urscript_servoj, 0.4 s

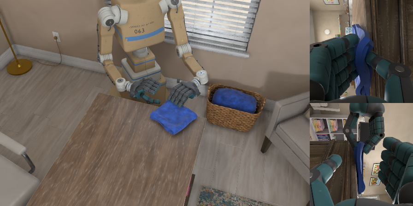R joints -7 7 107 101 -35 -90, 544 -140 787, 81 57 11, -10 -5 99, 87, tips 0 -58 181, 43 54 184, 14 54 184, -14 54 184, -43 54 184. L joints 36 3 69 81 -63 -75, 675 -67 803, 34 -93 -14, -5 13 -99, 11, tips 0 21 181, 43 -16 184, 14 -16 184, -14 -16 184, -43 -16 184. Torso joints 366. Camera 1728 -751 2145, -61 31 -73, 45 89 0
servoj([-0.1280, 0.1292, 1.8738, 1.7601, -0.6093, -1.5759]) # right
rq_move(113) # right
set_thumb([0.000, -0.058, 0.181]) # right
set_index([0.043, 0.054, 0.184]) # right
set_middle([0.014, 0.054, 0.184]) # right
set_ring([-0.014, 0.054, 0.184]) # right
set_little([-0.043, 0.054, 0.184]) # right
servoj([0.6319, 0.0486, 1.2104, 1.4062, -1.0949, -1.3108]) # left
rq_move(236) # left
set_thumb([0.000, 0.021, 0.181]) # left
set_index([0.043, -0.016, 0.184]) # left
set_middle([0.014, -0.016, 0.184]) # left
set_ring([-0.014, -0.016, 0.184]) # left
set_little([-0.043, -0.016, 0.184]) # left
set_torso([0.366])

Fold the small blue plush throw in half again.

servoj([-0.1280, 0.1293, 1.8738, 1.7599, -0.6093, -1.5748]) # right
set_thumb([0.000, -0.059, 0.181]) # right
set_index([0.043, 0.055, 0.184]) # right
set_middle([0.014, 0.055, 0.184]) # right
set_ring([-0.014, 0.055, 0.184]) # right
set_little([-0.043, 0.055, 0.184]) # right
servoj([0.6295, 0.0481, 1.2053, 1.4093, -1.0941, -1.3201]) # left
rq_move(255) # left
set_thumb([0.000, 0.003, 0.173]) # left
set_index([0.043, -0.008, 0.181]) # left
set_middle([0.014, -0.008, 0.181]) # left
set_ring([-0.014, -0.008, 0.181]) # left
set_little([-0.043, -0.008, 0.181]) # left
